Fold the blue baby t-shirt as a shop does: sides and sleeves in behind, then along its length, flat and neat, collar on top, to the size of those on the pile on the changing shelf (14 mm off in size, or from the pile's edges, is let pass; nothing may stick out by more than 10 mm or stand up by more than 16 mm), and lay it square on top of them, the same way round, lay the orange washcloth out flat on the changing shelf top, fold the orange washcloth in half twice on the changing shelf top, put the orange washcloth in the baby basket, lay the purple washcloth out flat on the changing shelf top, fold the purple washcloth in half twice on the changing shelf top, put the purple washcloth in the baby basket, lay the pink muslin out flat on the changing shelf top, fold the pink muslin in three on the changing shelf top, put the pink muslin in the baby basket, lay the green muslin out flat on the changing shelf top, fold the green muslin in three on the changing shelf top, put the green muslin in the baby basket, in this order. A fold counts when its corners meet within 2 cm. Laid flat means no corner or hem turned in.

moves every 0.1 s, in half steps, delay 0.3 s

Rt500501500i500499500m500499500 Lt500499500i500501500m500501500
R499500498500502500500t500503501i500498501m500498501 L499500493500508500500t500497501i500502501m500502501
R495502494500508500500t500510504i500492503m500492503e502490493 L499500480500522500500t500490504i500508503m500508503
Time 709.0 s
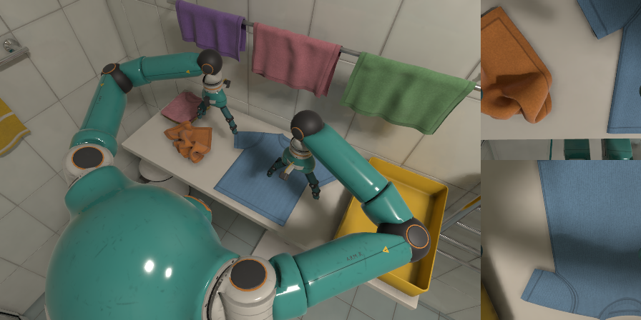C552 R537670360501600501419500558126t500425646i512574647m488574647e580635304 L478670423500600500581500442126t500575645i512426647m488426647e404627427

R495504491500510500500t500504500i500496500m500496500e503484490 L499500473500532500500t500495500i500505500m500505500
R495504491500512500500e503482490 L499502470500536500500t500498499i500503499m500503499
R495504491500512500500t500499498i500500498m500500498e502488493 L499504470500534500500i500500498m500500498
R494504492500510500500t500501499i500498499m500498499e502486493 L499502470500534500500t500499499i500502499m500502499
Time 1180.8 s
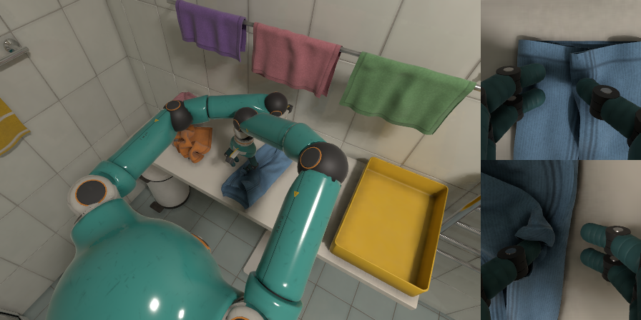C552 R499691393492599508416489553033t500474646i512524647m488524646e539607329 L533693423513596526577507436026t500522645i512479647m488479646e451642402

hold
R502498499498500501500t500496500i500504500m500504500 L498498501
R500482497500502503500t500495500i500505500m500506500 L498484501500500497500
R499466496500506503500t500498500i500502500m500502500 L498472504
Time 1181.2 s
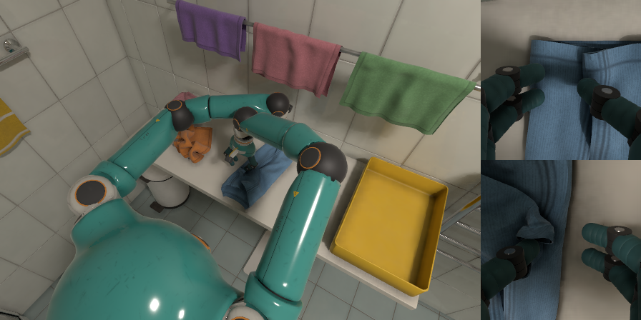C552 R499692393492599508416489554034t500474646i512525647m488525646e538607329 L532693423510596527576510436026t500522646i512479647m488479646e451642402

R497464492500508503500 L495468507502500496500
R497474487498508504500t500497500i500503500m500503500 L495472507502500496500
R498486481498506501500 L495474509501506494500
R497496477496506498500i500504500m500504500 L496476511501514494500
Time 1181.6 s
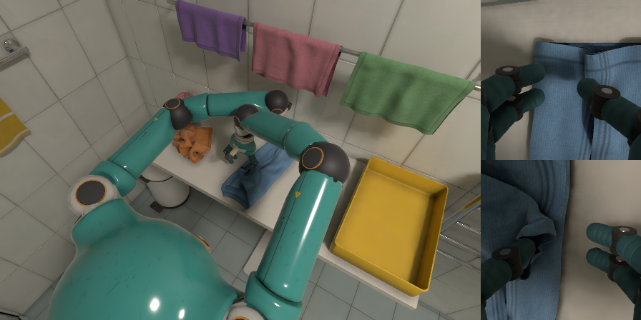C552 R499687393490599508418487556042t500470646i512529647m488529647e539605327 L532689424512595528577509436026t500522646i512479647m488479646e450640403

R496500470495504497500t500495500i500506500m500505500 L494478512502518496500
R497500461495504497500t500496500i500504500 L493482513502518496500
R501500453495504497500t500492500i500507500m500507500 L494484515500518497500
R501500450493504495500t500494500 L495486517500516497500
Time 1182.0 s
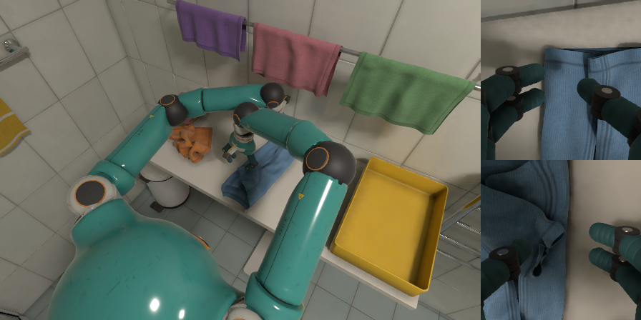C552 R498684388491599507421488560048t500467646i512532647m488532647e540602324 L531684426518594528573507432026t500522646i512479647m488479646e446638405

R501500469 L497492510500510497500
hold
hold
hold
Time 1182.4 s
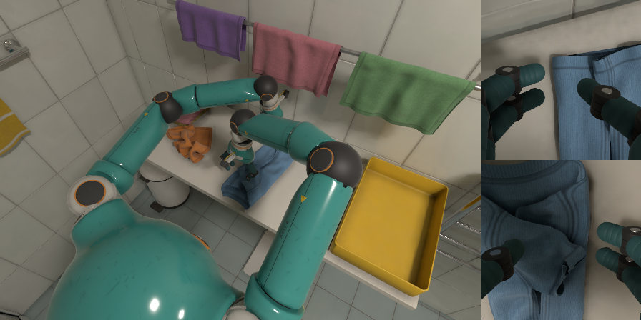C552 R498684380493600504422492562061t500460646i512538647m488538647e541598321 L530681429523594526564506424026t500522646i512479647m488479646e443637406

R499512496498502497500i500501500m500501500
R497524490497502492500t500499500i500502500m500502500
R497532490495502491500
R498530491495502494500
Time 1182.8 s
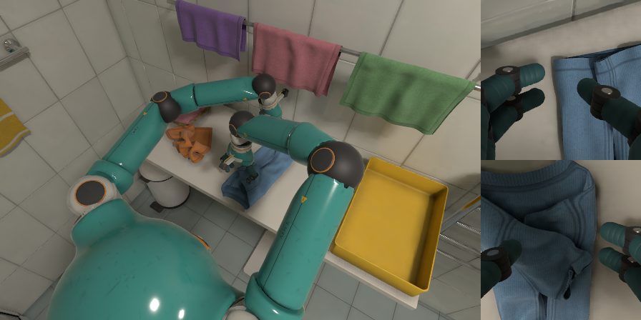C552 R498684378494600503422493563063t500459646i512539647m488539647e541598321 L530680429524594526563505423026t500522646i512479647m488479646e442637406

R498526494496500495500
R500522497
R500520500
R500520500
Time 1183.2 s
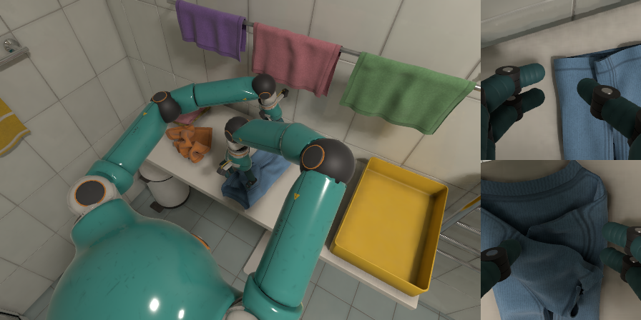C552 R497691376499600500423500564066t500458646i512541647m488541647e537599324 L530680429524594526563505423026t500522646i512479647m488479646e442637406

R500520500
R500518500499500498500t500497500i500503500m500503500
R502512499
R503504498t500496500i500504500m500504500
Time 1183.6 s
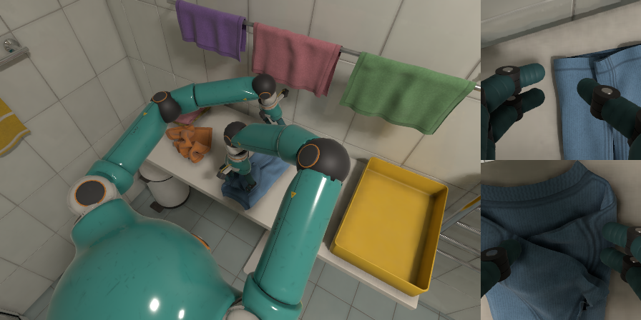C552 R497695376500600499423501564066t500458646i512541647m488541647e537601325 L530680429523594526563505423026t500522646i512479647m488479646e442637406

R505502496t500495500i500504500m500505500
R505502496t500495500i500505500m500505500
R505502496500500500500t500494500i500506500m500506500e499492496
R505502496t500494500i500507500m500507500
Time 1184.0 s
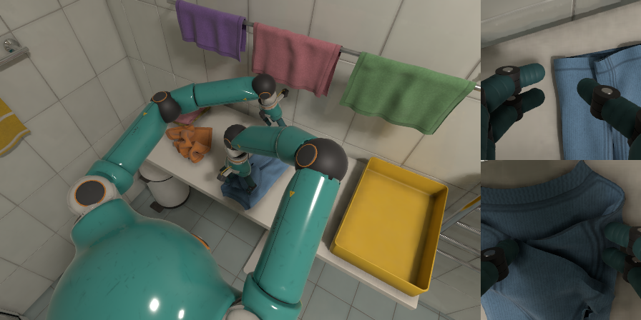C552 R498697376501600499423501564070t500456646i512543647m488543646e537601326 L530680429524594526563505423026t500522646i512479647m488479646e442637406

R505502496500500500500t500493499i500507500m500508500
R506502495t500494499i500507500m500508500
R505502496t500493499i500506499m500507500
R505502496t500494500i500506500m500507500
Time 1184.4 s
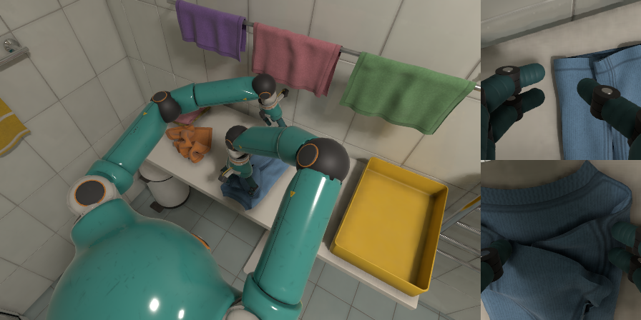C552 R499697375500600499423501564084t500449646i512550647m488550646e537600325 L530680429524594526563505423026t500522646i512479647m488479646e442637406

R505502496500500500500t500494500i500506500m500506500
R503502498t500494500i500506500m500507500
R503502498
R505498496i500503499
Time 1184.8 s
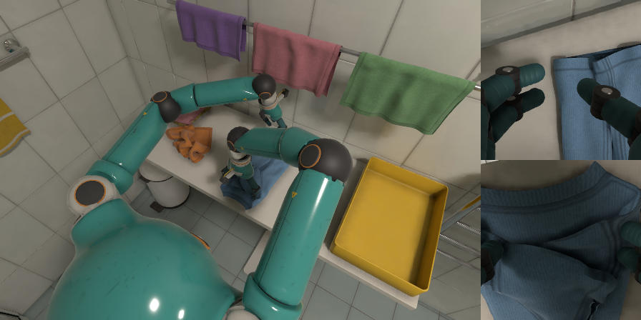C552 R500697374500600499423501564099t500441645i512557646m488557647e538600324 L530680429524594526563505423026t500522646i512479647m488479646e442637406

R504484499501500502500
R504470502t500506501i500498501m500499500
R504462505500500500500t500512501i500492501m500493501
R504460505t500517501i500488502m500489501
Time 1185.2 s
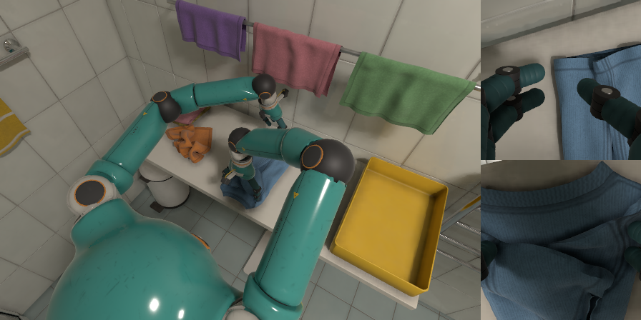C552 R501697373500600499423500564108t500437645i512562646m488562647e539599323 L530680429524594526563505423026t500522646i512479647m488479646e442637406

R502460503t500514501i500489502m500489502
R502462503t500492499i500503499m500502499
R501478502t500487499i500507499
R501492502
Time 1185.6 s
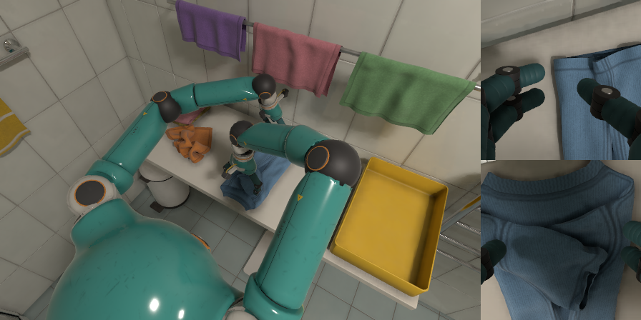C552 R501690374500600500423500564091t500448646i512555647m488557647e540597321 L530680429524594526563505423026t500522646i512479647m488479646e442637406

hold
Rm500501500
hold
R510498500503484500500t500504500m500499500 L498500501500504500500
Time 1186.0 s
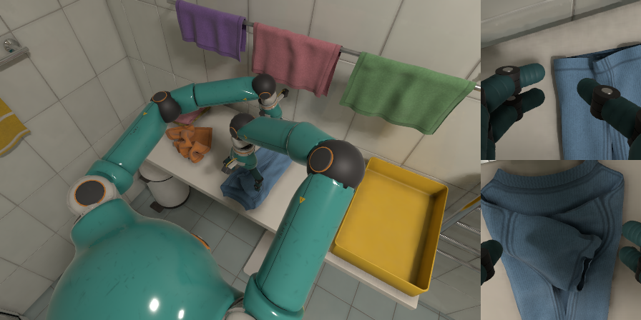C552 R502684374500600500423500564100t500441645i512558647m488558647e540595319 L530680429524594526563505423026t500522646i512479647m488479646e442637406

R528492500506454501500t500509501i500497501m500495501 L496500501500512500500
R543486499508432501500t500505500i500496500m500495500 L494500502502518499500
R550484501511422501500m500495500 L494502502502520499500
R550486501513420500500i500497500m500496500 L494500502500520500500
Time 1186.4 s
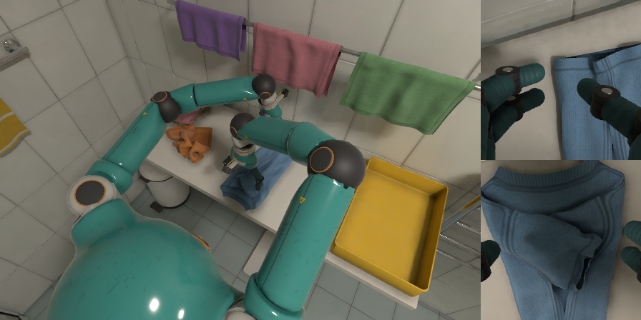C552 R502684374500600500420500560100t500441645i512559647m488559647e541595319 L530680429524594526562505422026t500522646i512479647m488479646e442637406

R548488503513422500500t500501500i500496500m500495500 L494500499500520500500
R548490505511422501500t500507500i500491500m500495500 L494500499502520499500
R548492505511420501500t500503500i500496500m500495500e544526472 L494500502502518499500
R548492505512422498500t500508500i500496500m500495500 L494500502502518499500
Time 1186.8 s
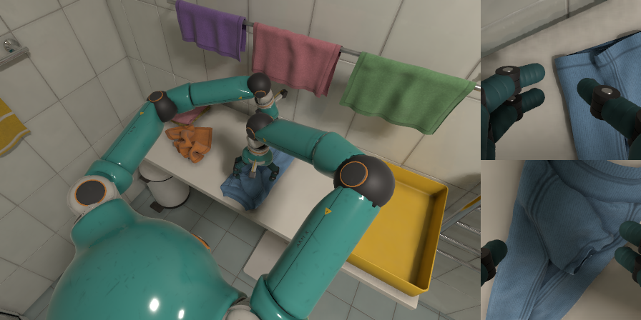C552 R512681374497600507401497510090t500446645i512555647m488553647e553599312 L529681430528593523551506414026t500522646i512479647m488479646e439638408

R548492505515422493500t500501500i500496500m500495500 L496502501502520499500
R548496505515422490500t500507500m500495500 L496502501502520499500
R551498506517422489500t500501500i500496500m500495500 L496500501502520499500
R551498506517424489500t500507500i500496500m500495500 L494502499503520498500
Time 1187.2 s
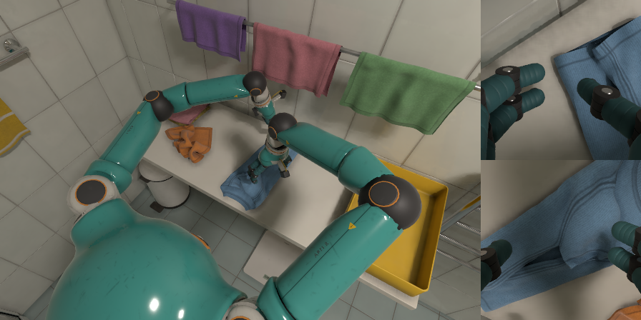C552 R522679375491599511412498453079t500451645i512549647m488547647e563604306 L528680430532593520538506408026t500522646i512479647m488479646e435638409

R547496508515424490500t500502500i500496500m500495500 L494504499503520498500
R543496512515422490500t500504500i500496500m500495500e519520482 L496504501502518499500
R537498517518424491500t500505500i500495500m500496500 L496504501502518499500
R530500522518424488500i500495500m500495500 L497506500503520498500
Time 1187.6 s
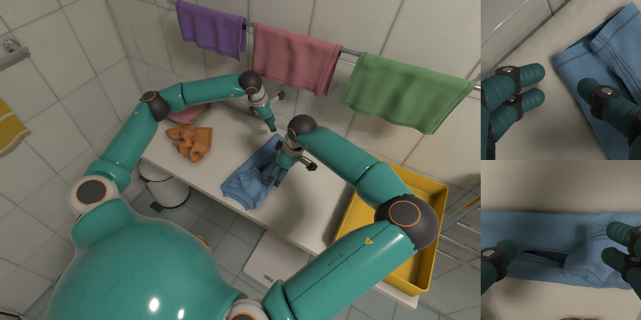C552 R533679376490598517452511413069t500456646i512544647m488541647e570610300 L527681430535592516524508403026t500522646i512479647m488479646e432640410

R526502526519424485500t500505500i500495500 L499506498504522499500
R521504527519426482500t500505500i500495500m500495500 L500504500504522499500
R522504528522426480500t500505500i500495500 L500504500504522499500
R521504529523426481500t500505500i500494500m500496500e504516505 L500506497504520499500
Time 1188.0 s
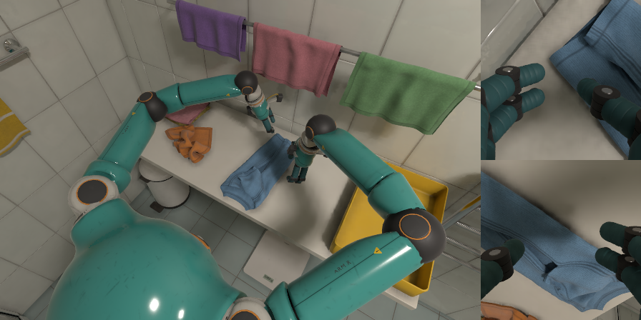C552 R542678381486596523514525404057t500462646i512538647m488535647e574617298 L526682429539591512508510401026t500522646i512479647m488479646e429641411

R521506529522426483500t500501500i500499500m500499500 L500506497503520498500
R522508531522426483500t500505499i500496499m500496499 L503506498503522498500
R523508533522426480500t500503500m500497500 L504508499506522498500
R522510534522428480500t500505500i500494500m500495500 L506510498504522499500
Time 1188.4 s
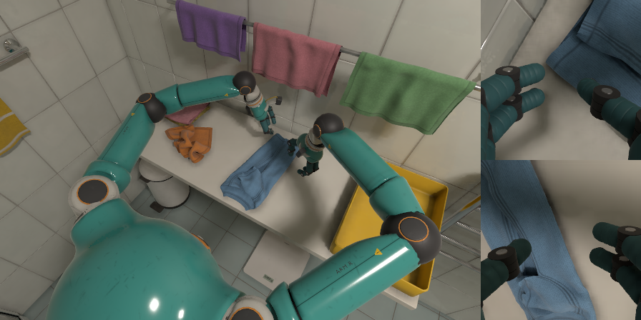C552 R547679387485594529565532431046t500468646i512532647m488531647e575621299 L526683429542590509492513401026t500522646i512479647m488479646e428643411

R519512536521430475500t500501500i500499500m500499500 L504508499502524499500
R512516541523430471500t500504499i500497499m500497499 L508510501502526499500
R504518550525432470500t500501500i500499500m500499500e487518531 L512512503502526499500
R498524555523432471500t500504500i500497500m500497500 L517516502499526498500
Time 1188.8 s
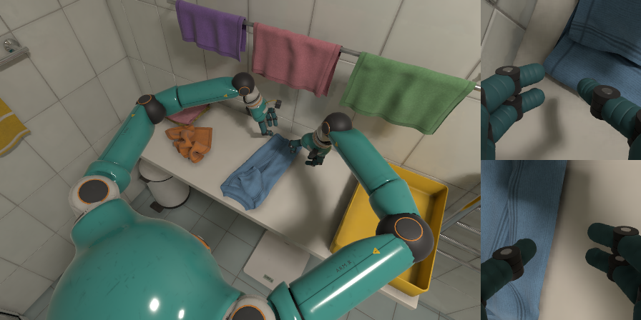C552 R551681393481593533592528474039t500472645i512529646m488528647e576626301 L527684428544590505478516404026t500522646i512479647m488479646e428644411

R493524562522432470500t500501501i500499501m500499501 L518516503499526498500
R490528564522432470500t500503500i500496500m500496500 L521516504500526500500
R484530567523432471500t500500501i500499500m500499500 L522516505500524500500
R486526557520444477500t500505499i500497499m500497499 L520514502502520499500
